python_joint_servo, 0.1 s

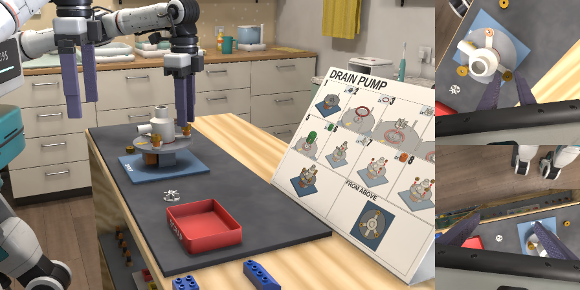R joints 107 47 -72 107 -68 115 -113, 384 -215 218, 0 0 -100, 0 100 0, 128. L joints 103 -12 -94 28 -78 99 -163, 580 -19 128, 0 0 -100, 40 92 0, 33. Torso joints 306. Camera 613 -1081 416, 4 95 -32, 100 -4 0
right.servo_j([1.870, 0.823, -1.249, 1.874, -1.182, 2.009, -1.969])
right.gripper.move(0.128)
left.servo_j([1.806, -0.209, -1.643, 0.485, -1.356, 1.719, -2.849])
left.gripper.move(0.033)
torso.move(0.306)

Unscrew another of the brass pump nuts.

right.servo_j([1.870, 0.824, -1.249, 1.874, -1.182, 2.009, -1.970])
left.servo_j([1.788, -0.193, -1.647, 0.521, -1.361, 1.699, -2.847])
